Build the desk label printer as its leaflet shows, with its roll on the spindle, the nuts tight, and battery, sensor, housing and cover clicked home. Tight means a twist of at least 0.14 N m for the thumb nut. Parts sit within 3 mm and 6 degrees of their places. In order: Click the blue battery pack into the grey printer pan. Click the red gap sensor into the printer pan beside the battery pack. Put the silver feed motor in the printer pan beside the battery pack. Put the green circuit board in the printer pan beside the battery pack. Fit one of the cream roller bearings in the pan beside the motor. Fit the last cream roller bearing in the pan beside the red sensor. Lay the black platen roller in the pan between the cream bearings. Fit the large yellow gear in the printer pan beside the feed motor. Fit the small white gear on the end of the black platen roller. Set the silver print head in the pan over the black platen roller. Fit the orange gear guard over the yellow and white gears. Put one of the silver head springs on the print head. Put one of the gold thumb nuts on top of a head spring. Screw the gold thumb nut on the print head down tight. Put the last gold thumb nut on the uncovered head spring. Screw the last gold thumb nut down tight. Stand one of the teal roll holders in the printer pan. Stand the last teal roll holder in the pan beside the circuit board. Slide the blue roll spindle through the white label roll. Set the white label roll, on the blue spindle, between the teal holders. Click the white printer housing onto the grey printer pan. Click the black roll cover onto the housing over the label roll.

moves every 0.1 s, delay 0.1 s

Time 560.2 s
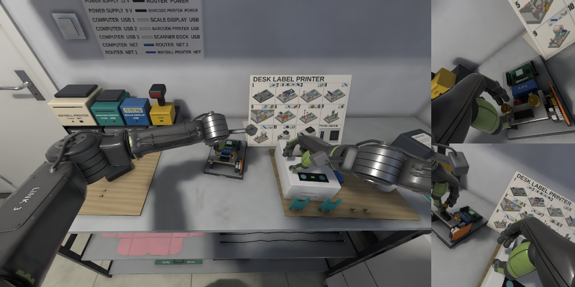C544 R558601340473593523492474596029t515525625i523569625m506569625r490540566l478539559e632553256 L503618364500600502516502401022t515472624i523435625m506434625r490460563l478460558e435569311 E500543

L501499498499447501500r500500502e559494500
L501500498499450501500l500501501e557483497
L500500499500454501500t501496500i500505500m500504500l501501501
L499499499500470500500t500496500e538494493
L498499497499490500500t500496500i500505500
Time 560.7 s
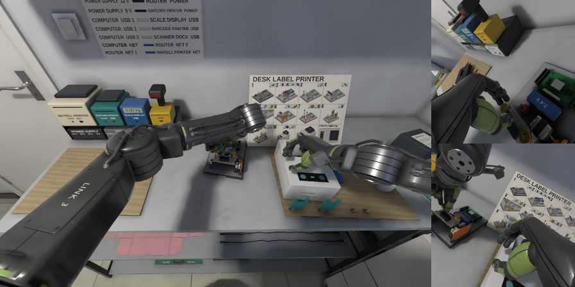C544 R558601340473593523492474596029t515525625i523569625m506569625r490540566l478539559e631553256 L503618365498600502590503457021t515471624i524436625m506435625r490460566l478461559e464565311 E500543

L498498498500514500500t500496500i500499500m500499500
L498499498500533500500t500496500i500499500
L498499498500544500500t500499500i500502500m500501500
L498499498500550500500t499495498i500505499m500504499r500499499l500500499e448492505
L498499498500554500500t499491497i499507498m500506498r500500497l500500497
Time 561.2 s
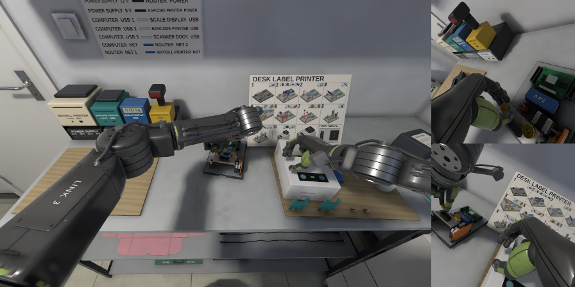C544 R557601339473593523492474596029t515525625i523569625m506569625r490540566l478539559e631553256 L503618364498600502572503431015t517466625i524438626m506435625r490460566l479461560e453564313 E500543

L497500498500555500500t499488496i499507498m500506498
L497499499500555500500r500500497l501500497e451494494
L497499499500555500500m499506498r500500497l501499498
L497499500500552500500r500500497l501499498e467494492
L498499500500544499500r500500497l500500498e478491494
